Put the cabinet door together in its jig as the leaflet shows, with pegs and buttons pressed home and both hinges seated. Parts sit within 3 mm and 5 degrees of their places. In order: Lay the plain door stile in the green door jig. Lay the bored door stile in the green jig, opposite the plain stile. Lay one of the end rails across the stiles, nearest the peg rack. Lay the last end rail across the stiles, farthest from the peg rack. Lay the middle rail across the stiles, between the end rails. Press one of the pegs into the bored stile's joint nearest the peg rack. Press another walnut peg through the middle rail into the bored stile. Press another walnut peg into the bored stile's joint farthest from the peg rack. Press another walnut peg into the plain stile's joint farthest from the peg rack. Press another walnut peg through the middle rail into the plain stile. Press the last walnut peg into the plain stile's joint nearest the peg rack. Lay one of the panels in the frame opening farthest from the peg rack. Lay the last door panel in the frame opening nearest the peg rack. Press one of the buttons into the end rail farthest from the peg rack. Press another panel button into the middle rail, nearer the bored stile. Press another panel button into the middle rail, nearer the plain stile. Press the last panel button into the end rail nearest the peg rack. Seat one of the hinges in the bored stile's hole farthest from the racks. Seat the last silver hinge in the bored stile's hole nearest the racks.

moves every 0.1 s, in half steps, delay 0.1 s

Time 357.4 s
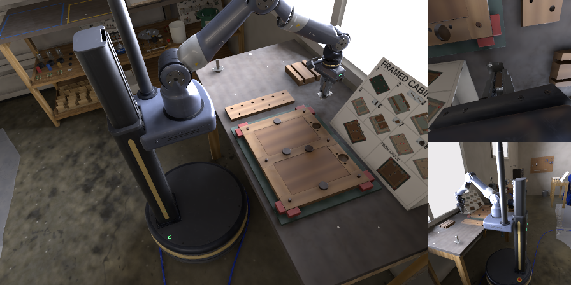C547 R594691483500600500461500592014e527582473

R465492478500534500500
R471494477500534500500
R475496473500536500500
R478496469500536500500
R484496463500534500500
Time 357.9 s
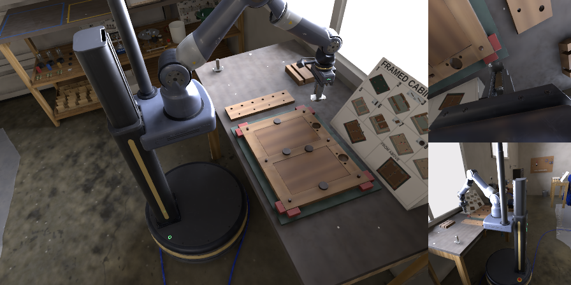C547 R587689475500600500497500600014e523576469

R489498460500534500500
R490498458500534500500
R491498455500536500500
R492498457500536500500
R492500457498534501500
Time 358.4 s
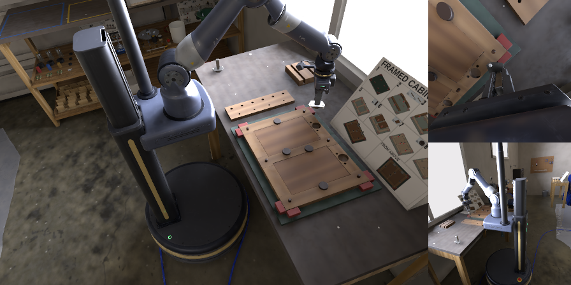C547 R585689465500600500526500596014e522574463

R492498457498534501500
R492496457500536500500
R494496457500536500500
R499498457500534500500
R506500446500534500500
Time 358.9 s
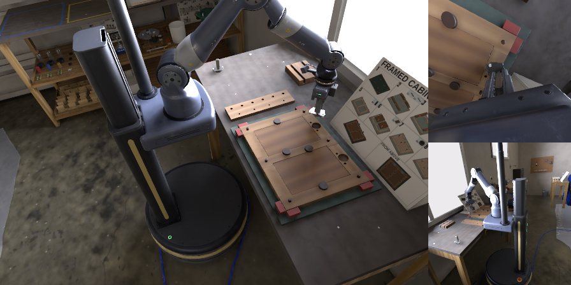C547 R583689453500600500556500583014e521574457

R513500433500534500500
R517502424500534500500
R521502419499536498500
R522502421499534498500
R523502423500534500500
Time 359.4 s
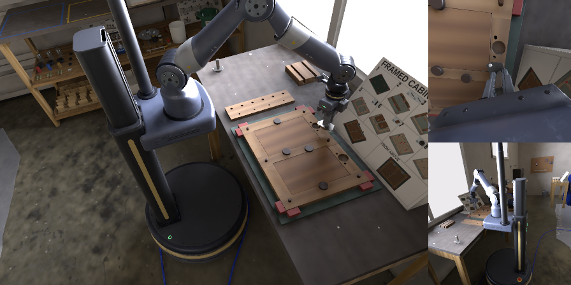C547 R588690433500600500580500560014e524579447

R523500423500536500500
R522502421499534498500
R522512421497530499500
R520524429498524501500
R515528446500516500500
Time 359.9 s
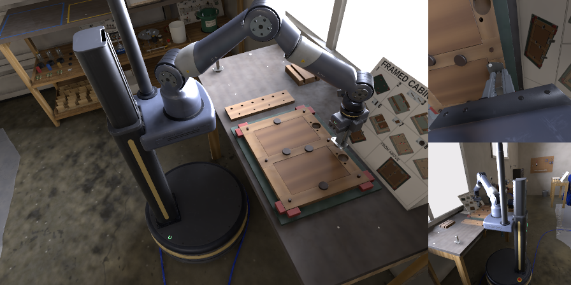C547 R595694410499600500595501533014e528589436

R509524463499508498500
R505512484
hold
R498498501500500500500
hold
hold
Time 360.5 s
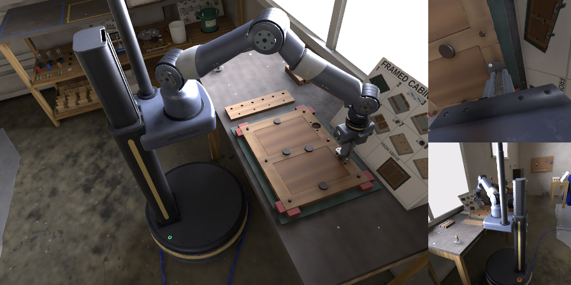C547 R596697407500600500595500531014e529593433

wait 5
R497498499
R498500497
R498502497
R498502497502500499500
R498500497
R498500497
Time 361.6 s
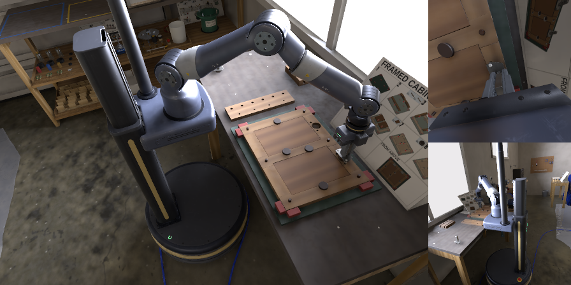C547 R596698406500600501595500531014e529594432

hold
hold
R498498501
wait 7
R497498502
R497500502
R498502501
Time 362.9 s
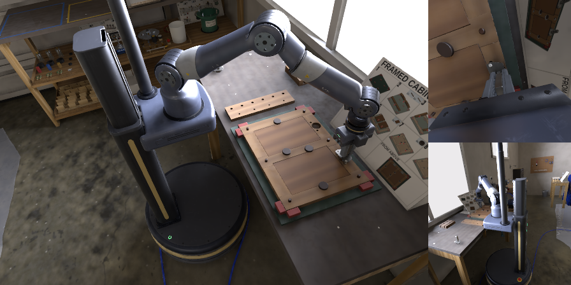C547 R596698406500600501595500531014e529594432

R497504499
R497502499
R498502501
R498504501
R497506499
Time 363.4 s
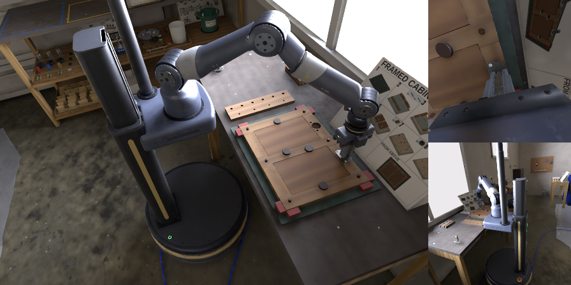C547 R596699406500600501595500531014e530595432

R497504499
R497502499
R497502499
R498502501
R498504501
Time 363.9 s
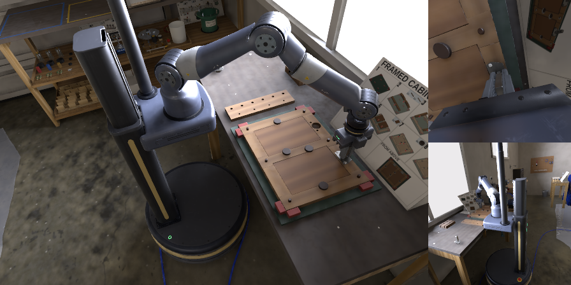C547 R596701406500600501595500531014e530595432

R498504501
R498504501
R498502501
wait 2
R498504501
R498508501
R498514501
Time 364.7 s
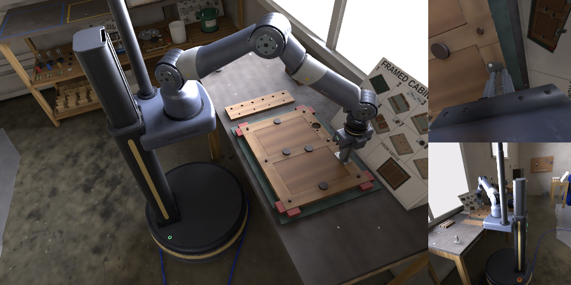C547 R596701406500600500595500531014e530596432

R498520501
R498524501
R498526501
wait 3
R498528501
hold
R498526501
hold
hold
R500508500500500500500
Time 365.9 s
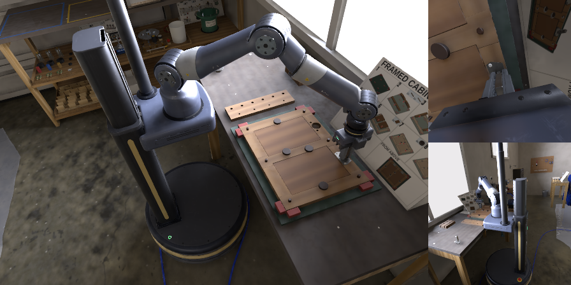C547 R596701406500600500595500531014e531597432

R498514501
R498512501
R498508501
R498506501
R498504501
R498502501
R498500501
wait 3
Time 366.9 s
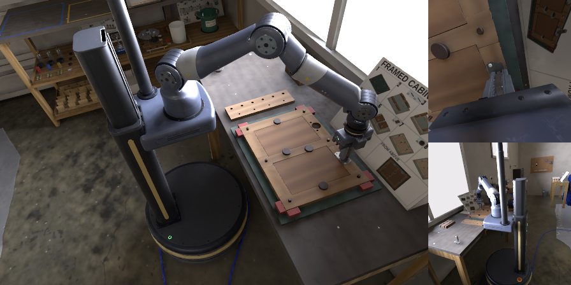C547 R596701406500600500595500531014e530596432

hold
hold
hold
hold
R498498501
R498496501
hold
R498496501
R498496501
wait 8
R497496499
R497492499
R498488501
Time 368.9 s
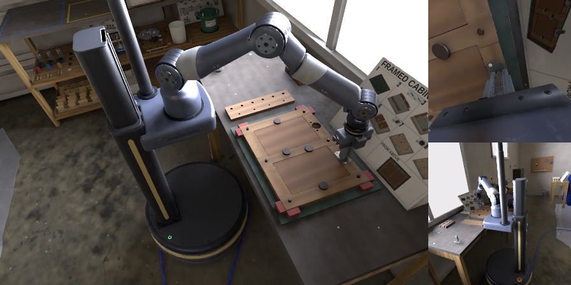C547 R596701406500600500595500531014e530595432

R498486501499502498500
R497486499
R497486499
R497490499
R497494499
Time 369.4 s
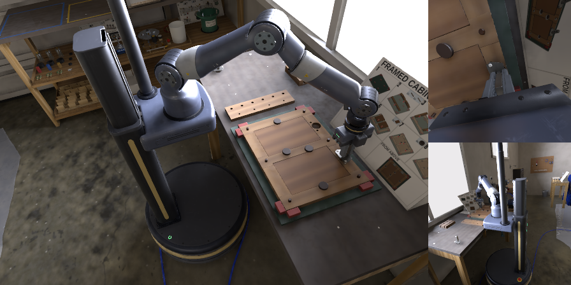C547 R596698406501600500595499530014e529593432

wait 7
R498498501
hold
R499500503502498499500
R501502502
R500502500
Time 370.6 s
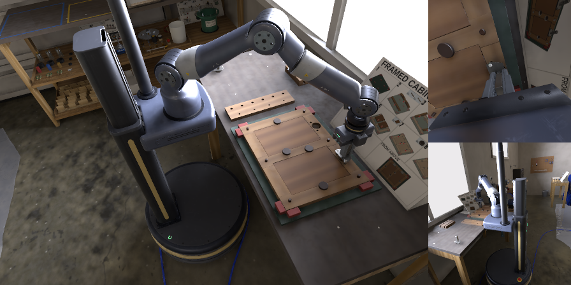C547 R596698406501600501595499531014e529594432

R498502501501500502500
R498504501
R498504501
R498504501
R498504501
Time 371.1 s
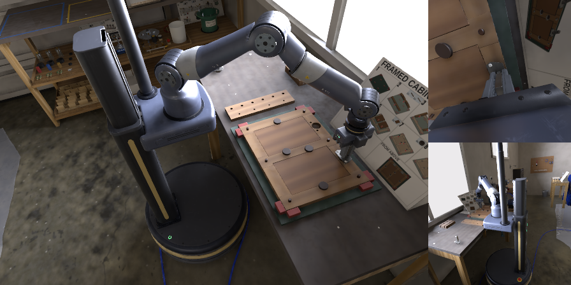C547 R596700406500600501595500531014e530595432

R498504501
R498502501
R497502499
R497502499
R498502501
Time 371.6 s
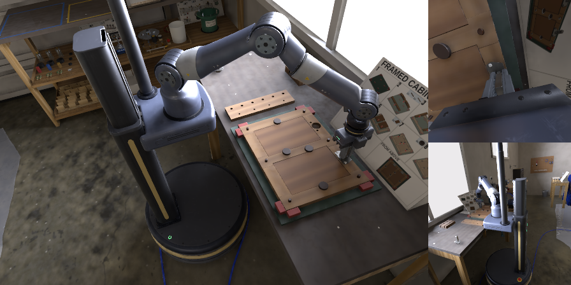C547 R596701406500600501595500531014e530596432

R498504501
hold
R497502499
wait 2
R498504501
R498508501
R498514501
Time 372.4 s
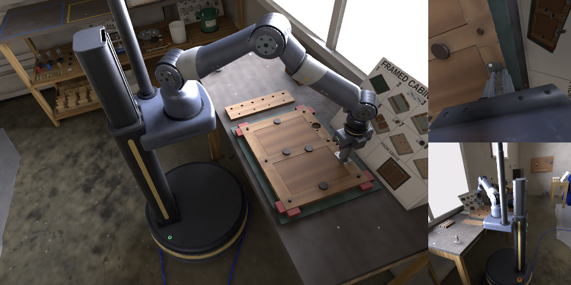C547 R596701406500600500595500530014e530596432

R498520501
R498526501
R498532501
R498536501
R498538501
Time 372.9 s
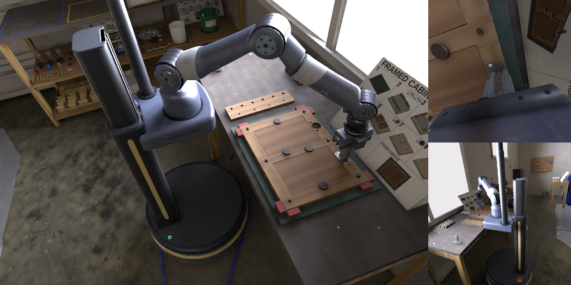C547 R596702406500600500595500531013e531597432

R498534501
R498538501
hold
R498540501
R498542501
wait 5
R500516500500500500500
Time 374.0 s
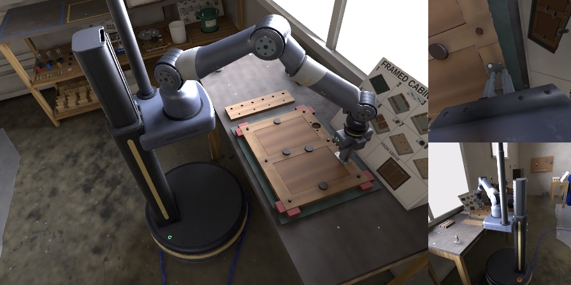C547 R596702406500600500595500531014e531598431

R498526501
R497524502
R497518502
R497512502
R496508500500500500526
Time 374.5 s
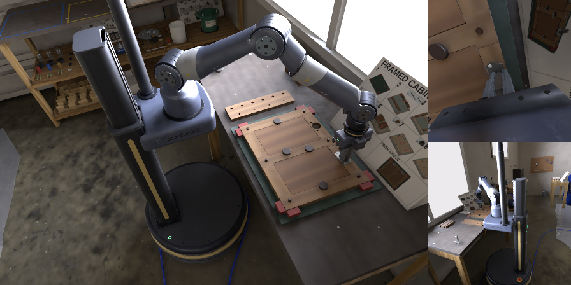C547 R596702406500600500595500531014e531597432

R496506500
R494502501
hold
hold
hold
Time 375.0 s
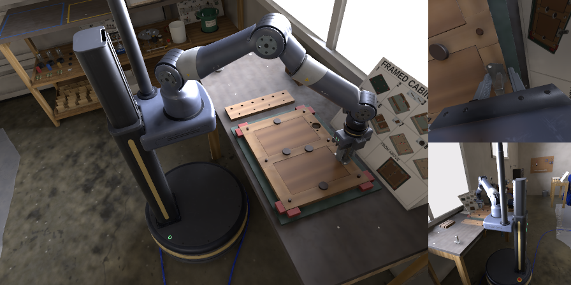C547 R596702406500600500595500531039e530596432

hold
R497496499
R497488499
R498478501
R497472504500500500504
R494468515
R487466530
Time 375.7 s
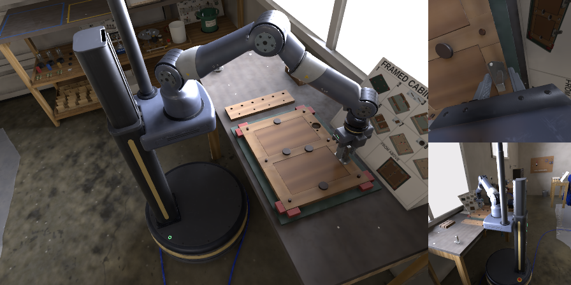C547 R596697407500600500595500531044e529592433

R479464556
R471466576
R461474586501500502500
R450482586501502502500
R441490579500502500505
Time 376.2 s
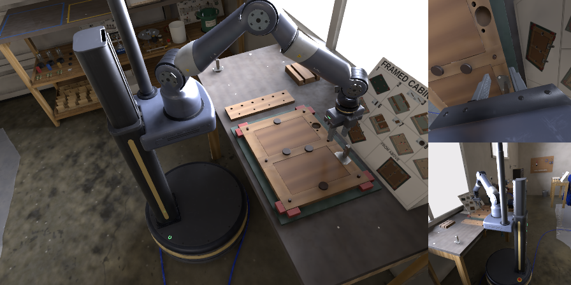C547 R587690427500600500595500530044e523578444

R435496576
R433500572503502501500
R431500573503502501497
R431500573500502500500
R434502574
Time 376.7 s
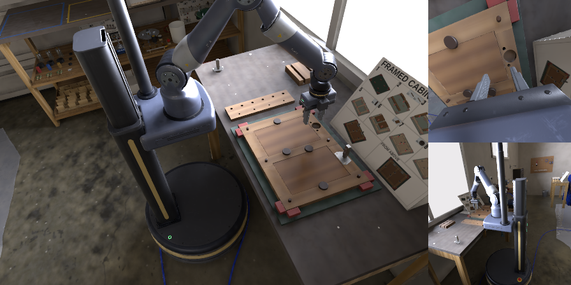C547 R571689445500600501596500529046e514567454

R436502575501502502500
R435500576
R436500575
R435500576500502500500
R436500570
